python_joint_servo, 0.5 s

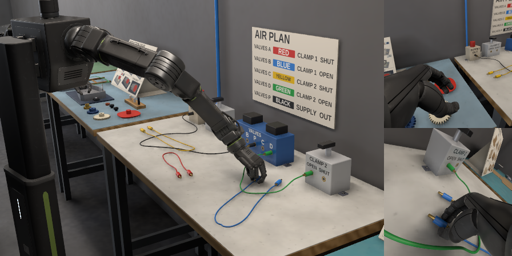R joints 47 79 -95 77 35 -42 127, 381 -638 13, 16 2 -99, 12 -99 0, 15, tips 13 26 104, 20 53 105, 5 55 105, -8 34 55, -18 33 50. L joints 102 105 -136 107 154 -30 -56, 362 379 151, 4 -59 -81, -97 17 -17, 24, tips 13 -21 104, 20 -58 105, 6 -58 105, -8 -34 55, -18 -33 50. Torso joints 862. Base. Camera -743 -1594 688, 63 71 -32, 74 -68 -5
right.servo_j([0.825, 1.376, -1.663, 1.337, 0.617, -0.733, 2.223])
right.gripper.move(0.015)
right.move_thumb(0.013, 0.026, 0.104)
right.move_index(0.020, 0.053, 0.105)
right.move_middle(0.005, 0.055, 0.105)
right.move_ring(-0.008, 0.034, 0.055)
right.move_little(-0.018, 0.033, 0.050)
left.servo_j([1.772, 1.828, -2.366, 1.867, 2.691, -0.517, -0.973])
left.gripper.move(0.024)
left.move_thumb(0.013, -0.021, 0.104)
left.move_index(0.020, -0.058, 0.105)
left.move_middle(0.006, -0.058, 0.105)
left.move_ring(-0.008, -0.034, 0.055)
left.move_little(-0.018, -0.033, 0.050)
torso.move(0.862)
base.move(0.000, 0.000, 0.000)

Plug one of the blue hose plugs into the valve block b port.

right.servo_j([0.824, 1.374, -1.663, 1.333, 0.620, -0.730, 2.223])
right.gripper.move(0.010)
right.move_thumb(0.012, 0.026, 0.105)
right.move_index(0.020, 0.050, 0.106)
right.move_middle(0.006, 0.046, 0.105)
right.move_little(-0.018, 0.033, 0.049)
left.servo_j([1.770, 1.828, -2.365, 1.868, 2.689, -0.516, -0.972])
left.move_little(-0.018, -0.033, 0.049)
